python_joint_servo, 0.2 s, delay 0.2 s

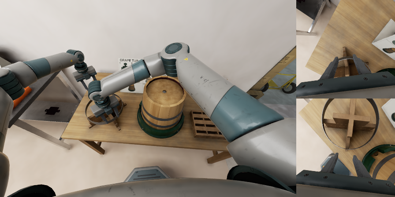R joints 87 -10 -110 91 84 -70 69, 472 189 179, 4 2 -100, 55 -84 0, 61. L joints 81 37 -97 63 -88 77 59, 727 354 179, -4 -3 -100, 55 -83 0, 60. Torso joints 788. Base. Head -5 52. Camera 133 -3 787, 61 -5 -79, -8 -100 0
right.servo_j([1.521, -0.169, -1.912, 1.581, 1.463, -1.223, 1.206])
right.gripper.move(0.061)
left.servo_j([1.416, 0.650, -1.690, 1.096, -1.541, 1.349, 1.028])
left.gripper.move(0.060)
torso.move(0.788)
base.move(0.000, 0.000, 0.000)
head.move(-0.080, 0.901)

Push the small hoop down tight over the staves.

right.servo_j([1.509, -0.169, -1.920, 1.574, 1.447, -1.213, 1.205])
left.servo_j([1.406, 0.648, -1.692, 1.090, -1.547, 1.336, 1.027])
